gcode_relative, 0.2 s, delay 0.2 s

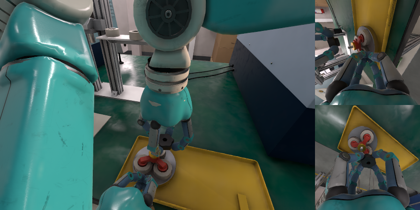R 341 41 111, -1 0 -100, -26 -97 0, 31, tips 0 -21 122, 23 0 123, 0 23 123, -21 0 123. L 280 69 51, 81 -4 -58, -44 -68 -58, 0, tips 0 5 123, 5 0 124, 0 -5 124, -5 0 124. Base. Head 12 36. Camera 162 18 331, 79 16 -59, 20 -98 0

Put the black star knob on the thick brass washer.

T1 G91 G1 X0.6 Y3.3 Z-0.9 A-0.1 B0.0 C0.2 S15.9
T2 G91 G1 X0.0 Y-0.1 Z-0.6 A0.1 B-0.6 C0.0 S0.0
